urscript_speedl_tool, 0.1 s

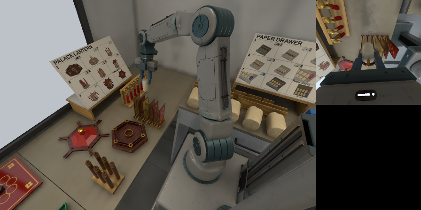R -63 473 678, -8 98 -19, 92 0 -39, 34. Base. Camera 1525, 1 70 72, 100 -1 0

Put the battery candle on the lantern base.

speedl(in_tool([-0.175, -0.015, 0.023, -0.11, 0.01, -0.58]), a=5)
rq_move(255)
set_base([0.000, 0.000, 0.00])
